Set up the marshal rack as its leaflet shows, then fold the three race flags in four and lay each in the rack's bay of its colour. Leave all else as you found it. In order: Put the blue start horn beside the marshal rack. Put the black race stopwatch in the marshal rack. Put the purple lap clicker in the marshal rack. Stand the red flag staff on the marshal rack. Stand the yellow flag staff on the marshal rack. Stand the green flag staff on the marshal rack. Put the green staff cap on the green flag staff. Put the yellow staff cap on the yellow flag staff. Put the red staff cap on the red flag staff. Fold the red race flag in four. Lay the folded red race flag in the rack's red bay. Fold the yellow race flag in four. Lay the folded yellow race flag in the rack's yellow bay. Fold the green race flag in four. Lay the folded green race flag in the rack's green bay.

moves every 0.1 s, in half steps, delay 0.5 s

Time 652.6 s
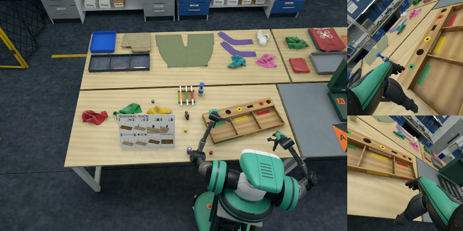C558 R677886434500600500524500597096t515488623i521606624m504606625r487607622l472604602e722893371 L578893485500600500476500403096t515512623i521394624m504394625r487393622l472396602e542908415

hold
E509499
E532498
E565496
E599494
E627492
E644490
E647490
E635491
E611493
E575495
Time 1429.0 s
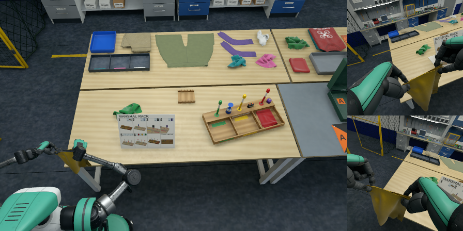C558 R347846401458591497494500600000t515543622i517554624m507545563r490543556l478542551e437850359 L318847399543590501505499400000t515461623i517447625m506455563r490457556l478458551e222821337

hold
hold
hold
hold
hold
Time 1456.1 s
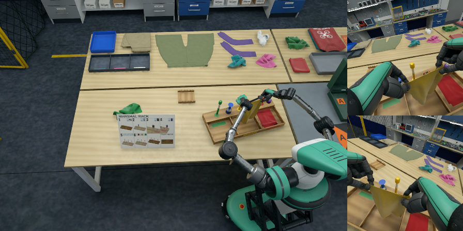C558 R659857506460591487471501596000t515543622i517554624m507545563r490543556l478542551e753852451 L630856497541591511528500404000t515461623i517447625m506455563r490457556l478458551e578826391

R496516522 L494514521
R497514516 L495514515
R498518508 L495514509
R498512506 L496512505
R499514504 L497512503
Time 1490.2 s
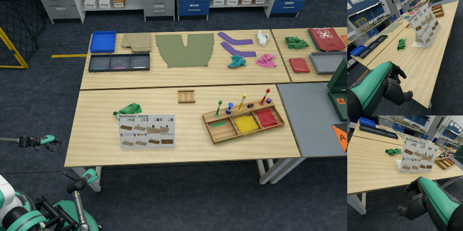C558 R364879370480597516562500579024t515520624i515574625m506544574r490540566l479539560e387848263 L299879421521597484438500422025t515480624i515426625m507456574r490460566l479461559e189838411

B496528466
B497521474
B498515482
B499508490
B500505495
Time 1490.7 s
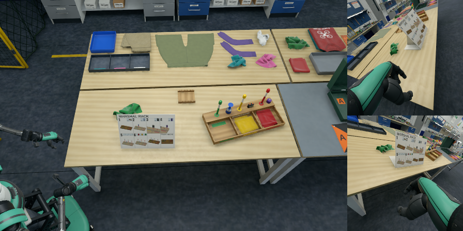C558 R355879362483597520576500565024t515520624i515574625m506544574r490540566l479539560e355848252 L301879426517597480424500435025t515480624i515426625m507456574r490460566l479461559e191838438

B502508495
B503517489
B505525482
B507534476
B510542471
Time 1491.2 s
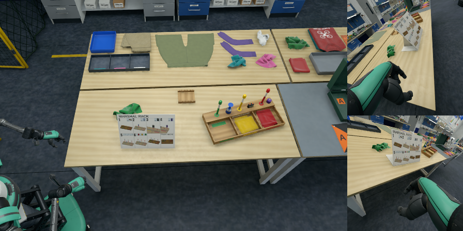C558 R351879360485597521580500559024t515520624i515574625m506544574r490540566l479539560e341848250 L302879427516597479419500441025t515480624i515426625m507456574r490460566l479461559e194838449

B511550465
B513555460
B514561456
B516566454
B517570451
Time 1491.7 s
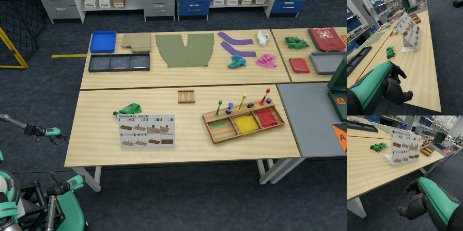C558 R348879364486596522584500555024t515520624i515574625m506544574r490540566l479539560e333848254 L303879433514597479416500446025t515480624i515426625m507456574r490460566l479461559e195838460

B518572449
B518573447
B518574447
B517573448
B517571449
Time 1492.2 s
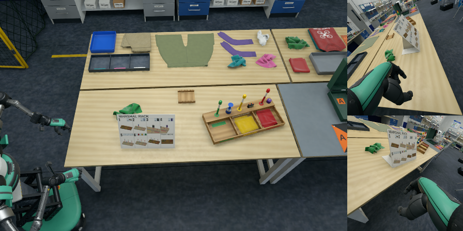C558 R341879376489596524591500542024t515520624i515574625m506544574r490540566l479539560e311848269 L307879451511597477409500459025t515480624i515426625m507456574r490460566l479461559e203838492

B516568451
B515565454
B514559458
B513553462
B510547467
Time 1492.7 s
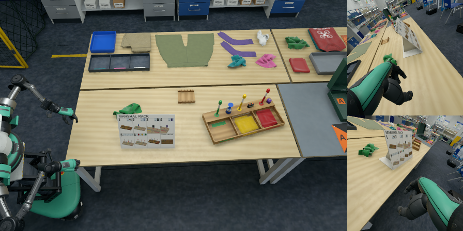C558 R335879392494597525597500524024t515520624i515574625m506544574r490540566l479539560e286848292 L315879473507597475403500476025t515480624i515426625m507456574r490460566l479461559e221838531

B508540472
B507531478
B505522484
B503514491
hold
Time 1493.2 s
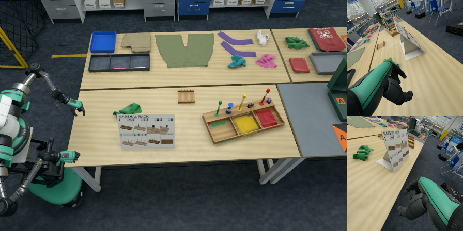C558 R332879406498597526600500509024t515520624i515574625m506544574r490540566l479539560e268848316 L325879489503597474400500491025t515480624i515426625m507456574r490460566l479461559e241838562

hold
hold
hold
hold
L521512517502488502500t500501500
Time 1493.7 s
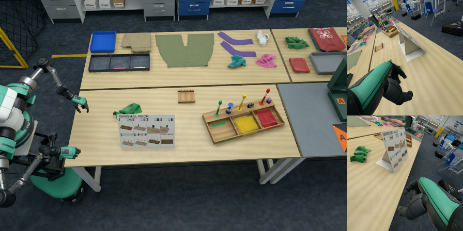C558 R332879412499597526600500503024t515520624i515574625m506544574r490540566l479539560e261848327 L330879495501597474400500497025t515480624i515426625m507456574r490460566l479461559e252838575

L541522528506476502500i500499500
L553528534508470502500
L553528532508470502500t500501500
L553528534508470502500
L553528536510470502500t500502500i500499500
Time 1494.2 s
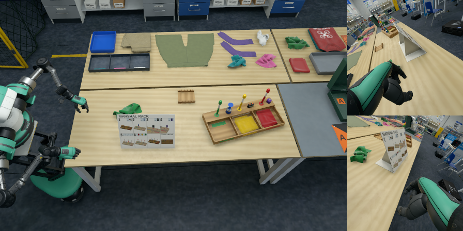C558 R332879412499597526600500503024t515520624i515574625m506544574r490540566l479539560e261848328 L330879495501597474400500496025t515480624i515426625m507456574r490460566l479461559e252838575

L553528536510470502500
L553528536508470502500i500499500
L551528534508470502500
L549528536508470502500i500499500e537502475
L549526536508472502500e539500473
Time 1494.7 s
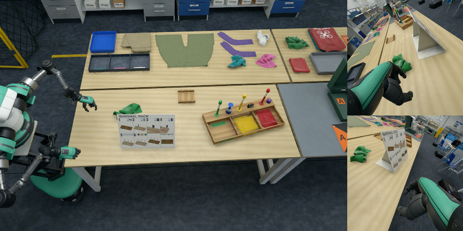C558 R332879412499597526600500503024t515520624i515574625m506544574r490540566l478539560e261848328 L343886504504598481404498471027t515482624i515425625m506456574r490460566l479461559e260840572

L551526534508472502500
L545532526508474504500
L543532520506476502500
L539534516506478502500
L538534513506480504500
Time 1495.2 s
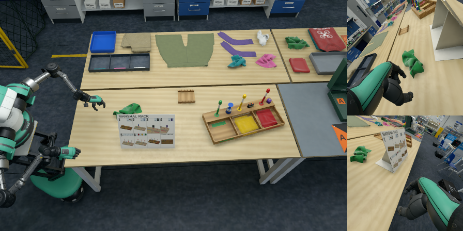C558 R332879412499597526600500503024t515520624i515574625m506544574r490540566l479539560e261848328 L356894513505599489415498447029t515483624i515423625m506456574r490460566l479461559e270842566

L538532511506480504500
L538534511506478504500
L538534513504478502500
L536530513504480502500
L524518509
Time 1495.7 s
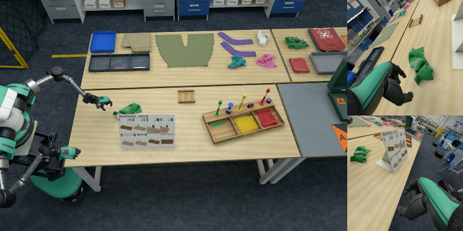C558 R332879412499597526600500503024t515520624i515574625m506544574r490540566l479539560e261848328 L368902519503600495428499430029t515483624i515423625m506456574r490460566l479461559e280845558

L510506502502496500500
hold
L498498500
L498498500500500500500
L500510502500496500500t500497500i500503500
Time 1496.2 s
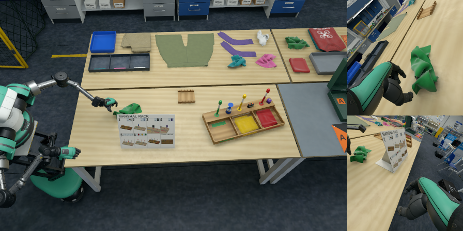C558 R332879412499597526600500503024t515520624i515574625m506544574r490540566l479539560e261848328 L377910523500600499442499419029t515483624i515423625m506456574r490460566l479461559e288849548

L502526504500488500500t501493499i501508499m500500498r500500498l500500498
L502542506500482500500t500499500i500502500m500501500r501500500l500500501e511512478
L502544506500480500500t500493499i500506499m500500499r500500499l500500499
L500542504500484500500t499502501i499497501m500500502r500500501l500500501
L498536500t500502501
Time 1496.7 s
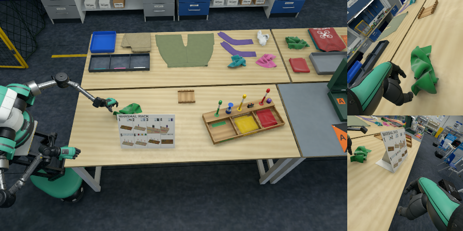C558 R332879412499597526600500503024t515520624i515574625m506544574r490540566l479539560e261848328 L377910523500600500442500418029t515483624i515423625m506456574r490460566l479461559e289849546

L500530500i500497500
L500528500
L500522500
L500510500
hold
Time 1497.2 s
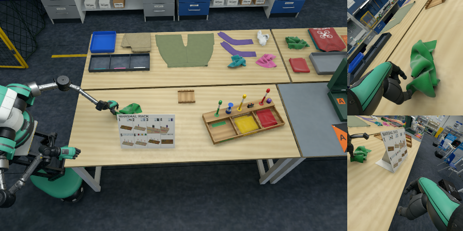C558 R332879412499597526600500503024t515520624i515574625m506544574r490540566l479539560e261848328 L378921524500600500454500411021t515478624i515428625m507456574r490460565l479461559e292852541

hold
Lt500494500i500504501
hold
Lt500494500i500504500
Lt500498499i500503499
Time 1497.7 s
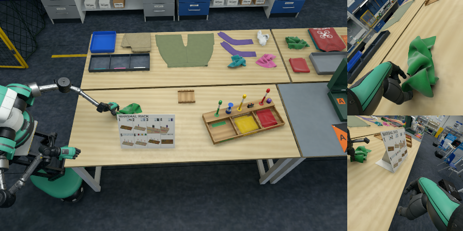C558 R332879412499597526600500503024t515520624i515574625m506544574r490540566l479539560e261848328 L378926524500600500454500411025t515481625i515426625m507456575r490460566l479461559e292855539

Lt500492498i500509498m500500498r500500499l500500499
Lt500499500i500502500m499500500r500500501l500500501
Lt500496499i500504499m500500499r500499500l501500500
Lt501487497i502512497m500500498r500499498l500500498
Lt500498501i500503501m500500501r500499500l501500500
Lt499500501m500500501r500500501l500500501
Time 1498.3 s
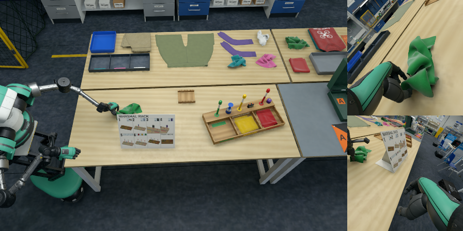C558 R332879412499597526600500503024t515520624i515574625m506544574r490540566l479539560e261848328 L378926524500600500454500411016t515474624i515431625m507456575r490460566l479461559e292855539

Lt499502502i499498502
Lt500498500i500504500
Lt500496500i500506500
Lt500496500i500505500
Li501505500
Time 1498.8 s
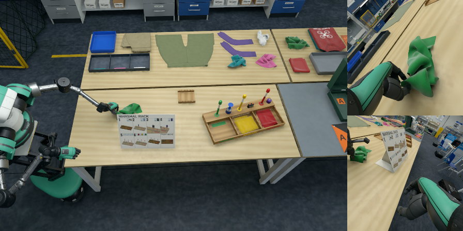C558 R332879412499597526600500503024t515520624i515574625m506544574r490540566l479539560e261848328 L378926524500600500454500411002t516465623i516440625m506456573r490459565l479461559e292855539

Lt500497501i501506500
Lt500496500i501506499
Lt500495500i501506499
Lt500493500i501506499
R500500500502500500500 L498488500500502500500
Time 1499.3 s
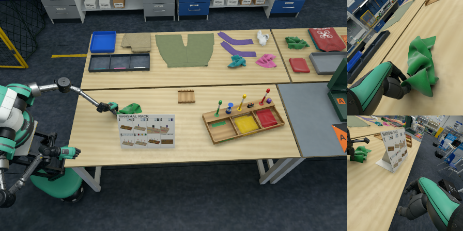C558 R332879412499597526600500503024t515520624i515574625m506544574r490540566l478539560e261848328 L378926524500600500454500411000t515463624i516444626m506456574r490459566l479461560e292855539

R500498500504500500500 L498464498500506500500t500493499i500503499
R498498498506500500500 L498442496500510500500t502482493i503517494m500500499r500500498l500500498
R498498498508498500500 L498434494500512500500t504468485i506530485m500500497r500500497
R498500498510498500500i500499500 L498436496500514500500t505459476i506539475l501500497e493468522
R500500498510498500500 L498434496500512500500t505458477m500500497r500500497e493466520
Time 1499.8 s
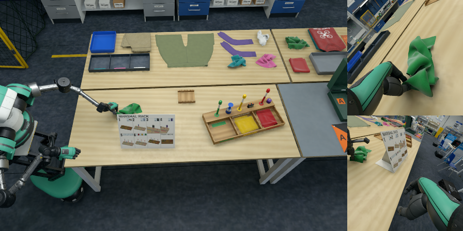C558 R332879412499597526600500503024t515520624i515574625m506544574r490540566l479539560e261848328 L378926524500600500454500411000t515461626i517447626m506456574r490459566l479461560e292855539

R500500498508500500500 L498434496500512500500t509460479m500500497r500500497l501499497
R500500498508500500500 L498434496500512500500t514467483i506527481m500500497
R500500498508500500500 L492434492500512498500t515471485i505521484m500500497r500500497l500500498
R500498496510500500500 L483432481500512496500i504520486m500500497l500500498
R498498494510500500500t501501500 L477430473500512492500m500500497r500500497l500500498
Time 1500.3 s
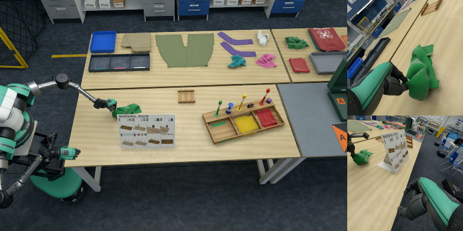C558 R332879412498595532600500504024t515520624i515574625m506544574r490540566l479539560e258847326 L377912523500600500446500416000t508457624i518452625m506456571r490459564l479461557e290850544

R498498496512500500500 L475426469500512490500m500500497l500500498e485470521
R498500496512500500500t500501500 L477426471502512490500i505519485m500500497r500499498l500499498
R498500496512500500500 L475430471502512490500m500500497r500499498
R498498496510500500500 L475432469500512490500i504516487
R496498498510500500500 L473432471500510492500t516476488i503512491r499499499l500499499
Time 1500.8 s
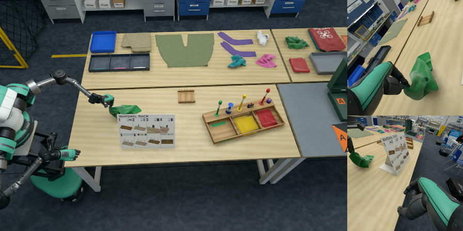C558 R332879411498592540600500505024t515520624i515573625m506544574r490540566l479539560e255845325 L375895520503600500437502422000t503448619i520465619m506454569r490459560l479460554e288843549

R498498498510500500500 L473430471500512490500i502509493m500501499
R498500496510500500500 L473432471500512490500t515479489r499499499e490474510
R498500496510500500500t500502500i500498500 L473432469500512490500m500502500r500499499
R498500496512500500500t500507499i500494499m500500498r500500499l500500499 L473430471502512492500
R498498498512500500500t500501500i500499500m500500501r500500501l501500500 L471434469500512492500t512482490
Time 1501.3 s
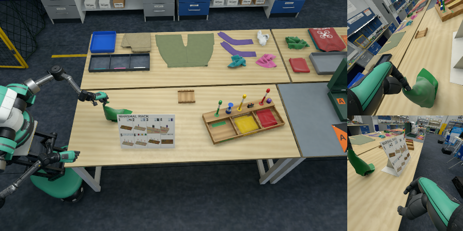C558 R331879411498588548600500505023t515521624i515573625m506544574r490540566l479539560e250843324 L369877512512599500430509429000t503442617i522474613m506450567r490459557l479459552e284837554

R496498498510500500500t500499500m500500501 L465444465496510492500t512483490
R496498498508500500500m500500501r500500501 L459454460494510494500i501506495m500503500
R498500498508500500500t500498500 L458458458494512494500
R498500498508500500500 L458460456496512494500t511484491e496482500
R498500498508500500500 L460458456496512494500e498480498
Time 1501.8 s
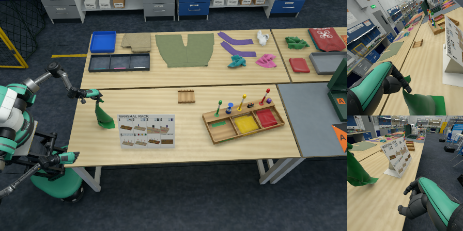C558 R331878410497583556600500505017t515524624i515570625m506544573r490540565l478539559e246841323 L363859505521598500424516437000t506439616i522475612m506448568r490457556l478458551e282831556

R498498498508500500500 L458456454494512496500e500480496
R498500498508500500500 L458460456494512496500e502486494
R498496498508500500500 L460456456494512494500e502482492
R498496496508500500500 L460458456494512494500
R498500498508500500500 L458460454494512496500
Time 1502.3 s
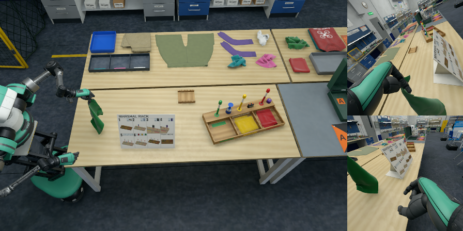C558 R330878410497578562600500505021t515522624i515572625m506544574r490540566l479539560e244839322 L353848494527596494419519444000t507438616i522476611m506448568r490457556l478458551e280828557

R498500498508500500500 L460460454494512496500
R500498498508500500500 L462460456494512496500
R500498496508500500500 L462458456494512494500
R498498498508500500500 L460456456494512494500
R496500498508500500500 L458456456494512494500
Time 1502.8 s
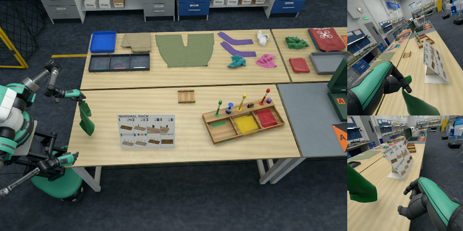C558 R330877410497574568600500505021t515521624i515572625m506544574r490540566l479539560e241837322 L342837483531594486415521452000t507438616i522476611m506448568r490457556l478458551e281823556

R496500498506500500500 L465464465496508496500
R498500498504500500500 L481480481498504498500
R500500500
hold
hold
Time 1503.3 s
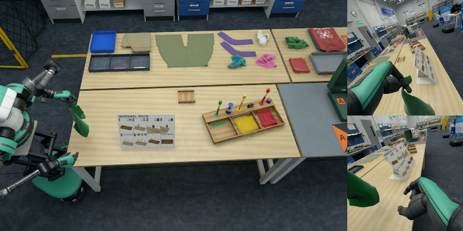C558 R330877409497569573600500505021t515521624i515572625m506544574r490540566l479539560e240836322 L332826471534592478412523460000t507438616i522476611m506448568r490457556l478458551e283819552

hold
hold
hold
hold
hold
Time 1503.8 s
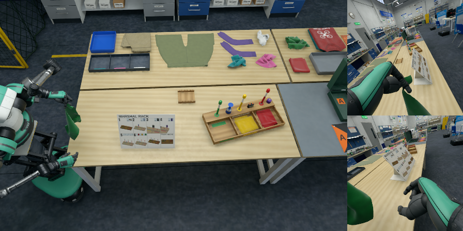C558 R329877409497567574600500505021t515521624i515572625m506544574r490540566l479539560e239835322 L329823468535591476411524462000t507438616i522476611m506448568r490457556l478458551e284816549

hold
hold
hold
hold
hold
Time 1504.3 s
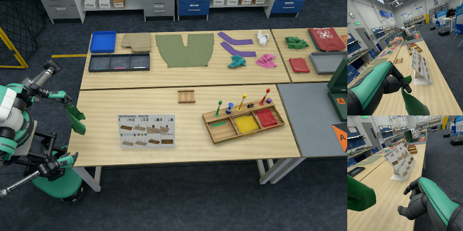C558 R329877409497567574600500505021t515521624i515572625m506544574r490540566l479539560e239835322 L329823468535591476411524462000t507438616i522476611m506448568r490457556l478458551e284816549

hold
hold
hold
hold
hold
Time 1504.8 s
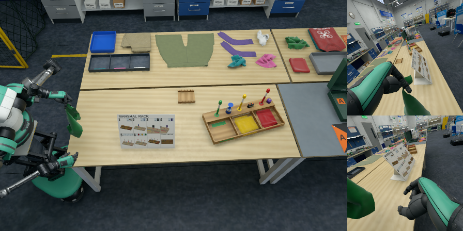C558 R329877409497567574600500505021t515521624i515572625m506544574r490540566l479539560e239835322 L329823468535591476411524462000t507438616i522476611m506448568r490457556l478458551e284816549

hold
hold
hold
hold
hold
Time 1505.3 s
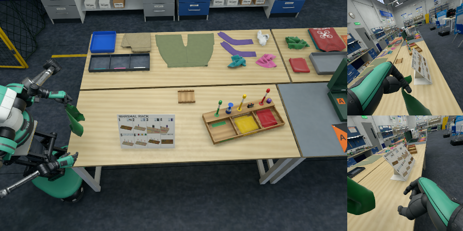C558 R329877409497567574600500505021t515521624i515572625m506544574r490540566l479539560e239835322 L329823468535591476411524462000t507438616i522476611m506448568r490457556l478458551e284816549

hold
hold
hold
hold
hold
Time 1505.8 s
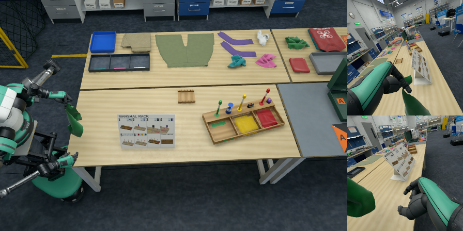C558 R329877409497567574600500505021t515521624i515572625m506544574r490540566l479539560e239835322 L329823468535591476411524462000t507438616i522476611m506448568r490457556l478458551e284816549

hold
hold
hold
hold
hold
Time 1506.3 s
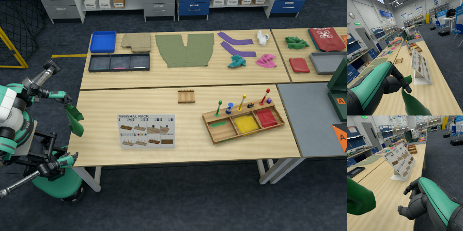C558 R329877409497567574600500505021t515521624i515572625m506544574r490540566l479539560e239835322 L329823468535591476411524462000t507438616i522476611m506448568r490457556l478458551e284816549

hold
hold
hold
hold
hold
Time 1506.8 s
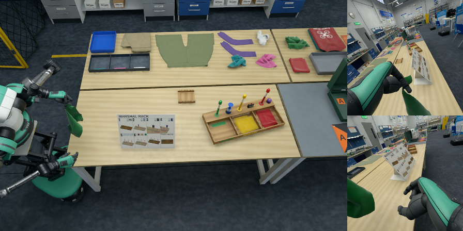C558 R329877409497567574600500505021t515521624i515572625m506544574r490540566l479539560e239835322 L329823468535591476411524462000t507438616i522476611m506448568r490457556l478458551e284816549

hold
hold
hold
hold
hold
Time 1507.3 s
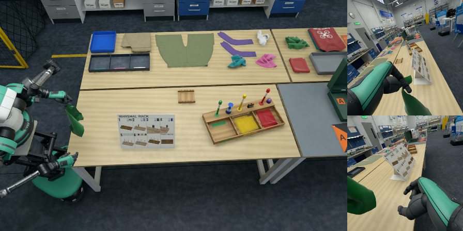C558 R329877409497567574600500505021t515521624i515572625m506544574r490540566l479539560e239835322 L329823468535591476411524462000t507438616i522476611m506448568r490457556l478458551e284816549

hold
hold
hold
hold
hold
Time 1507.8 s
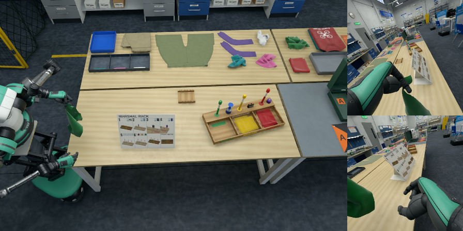C558 R329877409497567574600500505021t515521624i515572625m506544574r490540566l479539560e239835322 L329823468535591476411524462000t507438616i522476611m506448568r490457556l478458551e284816549

hold
hold
hold
hold
hold
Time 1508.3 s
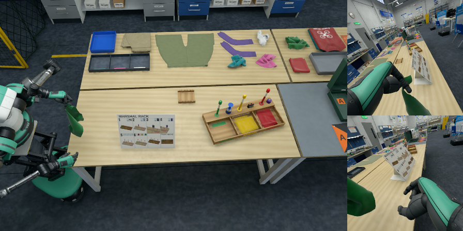C558 R329877409497567574600500505021t515521624i515572625m506544574r490540566l479539560e239835322 L329823468535591476411524462000t507438616i522476611m506448568r490457556l478458551e284816549

hold
hold
hold
hold
Li501505497
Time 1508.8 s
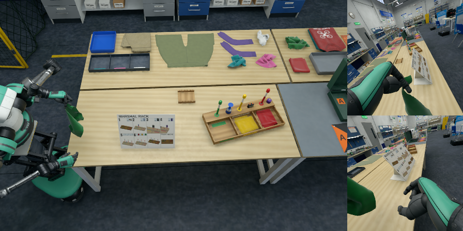C558 R329877409497567574600500505021t515521624i515572625m506544574r490540566l479539560e239835322 L329823468535591476411524462000t507438616i522476611m506448568r490457556l478458551e284816549

hold
Li501506495
Li502509493
hold
Li502507494
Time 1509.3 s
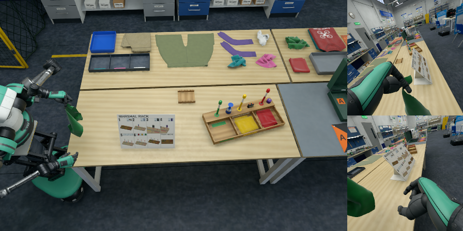C558 R329877409497567574600500505021t515521624i515572625m506544574r490540566l479539560e239835322 L329823468535591476411524462000t507438616i522476611m506448568r490457556l478458551e284816549

hold
hold
Li501506496
hold
hold
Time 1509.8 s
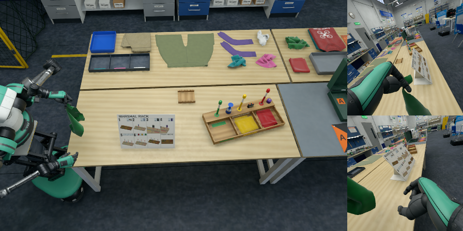C558 R329877409497567574600500505021t515521624i515572625m506544574r490540566l479539560e239835322 L329823468535591476411524462000t508437616i522474613m506448569r490457556l478458551e284816549

Li502509493
hold
hold
hold
hold
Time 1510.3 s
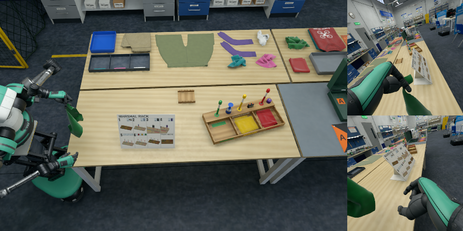C558 R329877409497567574600500505021t515521624i515572625m506544574r490540566l479539560e239835322 L329823468535591476411524462000t508437616i521473614m506448569r490457556l478458551e284816549

hold
hold
hold
hold
hold
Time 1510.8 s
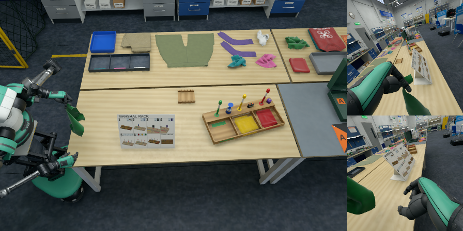C558 R329877409497567574600500505021t515521624i515572625m506544574r490540566l479539560e239835322 L329823468535591476411524462000t508437616i521474613m506448569r490457556l478458551e284816549

hold
hold
hold
Li502508494
hold
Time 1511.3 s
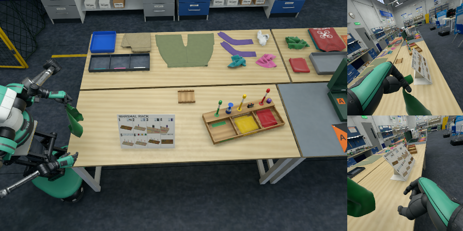C558 R329877409497567574600500505021t515521624i515572625m506544574r490540566l479539560e239835322 L329823468535591476411524462000t508437616i522474613m506448569r490457556l478458551e284816549

hold
hold
hold
hold
hold
